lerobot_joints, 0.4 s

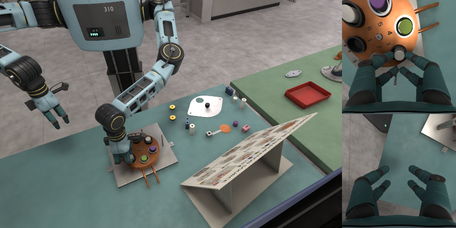R joints 109 52 -119 116 94 -72 19, 423 -196 1029, 0 0 -100, 74 67 0, 38, tips 18 -27 131, 19 27 131, -19 28 131, -19 -27 131. L joints 67 8 -78 56 -114 84 46, 552 46 924, 0 0 -100, 100 -1 0, 20, tips 19 19 131, 19 -17 130, -19 -8 128, -19 9 128. Torso joints 804. Base. Camera 955 197 1555, -69 5 -72, 11 99 -3
{"right_j1.pos": 108.5, "right_j2.pos": 51.5, "right_j3.pos": -118.7, "right_j4.pos": 116.0, "right_j5.pos": 94.4, "right_j6.pos": -72.4, "right_j7.pos": 19.0, "right_grip.pos": 34, "right_thumb_x.pos": 18.4, "right_thumb_y.pos": -27.3, "right_thumb_z.pos": 131.2, "right_index_x.pos": 18.6, "right_index_y.pos": 27.4, "right_index_z.pos": 130.8, "right_middle_x.pos": -18.6, "right_middle_y.pos": 27.5, "right_middle_z.pos": 130.9, "right_ring_x.pos": -18.6, "right_ring_y.pos": -27.5, "right_ring_z.pos": 131.2, "left_j1.pos": 66.7, "left_j2.pos": 8.3, "left_j3.pos": -78.0, "left_j4.pos": 56.3, "left_j5.pos": -113.9, "left_j6.pos": 84.0, "left_j7.pos": 46.4, "left_grip.pos": 18, "left_thumb_x.pos": 18.6, "left_thumb_y.pos": 19.1, "left_thumb_z.pos": 130.8, "left_index_x.pos": 18.6, "left_index_y.pos": -17.3, "left_index_z.pos": 130.4, "left_middle_x.pos": -18.6, "left_middle_y.pos": -7.7, "left_middle_z.pos": 127.9, "left_ring_x.pos": -18.6, "left_ring_y.pos": 8.6, "left_ring_z.pos": 127.8, "t1.pos": 804.2, "forward.pos": 0.0, "left.pos": 0.0, "turn_left.pos": 0.0}

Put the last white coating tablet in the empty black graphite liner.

{"right_j1.pos": 108.6, "right_j2.pos": 51.5, "right_j3.pos": -118.7, "right_j4.pos": 116.1, "right_j5.pos": 94.4, "right_j6.pos": -72.5, "right_j7.pos": 19.0, "right_grip.pos": 35, "right_thumb_x.pos": 18.3, "right_thumb_y.pos": -27.2, "right_thumb_z.pos": 131.2, "right_index_x.pos": 18.6, "right_index_y.pos": 28.2, "right_index_z.pos": 131.2, "right_middle_x.pos": -18.6, "right_middle_y.pos": 27.8, "right_middle_z.pos": 130.9, "right_ring_x.pos": -18.6, "right_ring_y.pos": -27.3, "right_ring_z.pos": 131.2, "left_j1.pos": 68.2, "left_j2.pos": 12.4, "left_j3.pos": -76.9, "left_j4.pos": 63.5, "left_j5.pos": -112.7, "left_j6.pos": 87.5, "left_j7.pos": 48.7, "left_grip.pos": 37, "left_thumb_x.pos": 18.6, "left_thumb_y.pos": 28.6, "left_thumb_z.pos": 130.8, "left_index_x.pos": 18.6, "left_index_y.pos": -28.2, "left_index_z.pos": 130.6, "left_middle_x.pos": -18.6, "left_middle_y.pos": -26.4, "left_middle_z.pos": 130.2, "left_ring_x.pos": -18.6, "left_ring_y.pos": 25.9, "left_ring_z.pos": 130.1, "t1.pos": 804.1, "forward.pos": 0.0, "left.pos": 0.2, "turn_left.pos": 0.0}
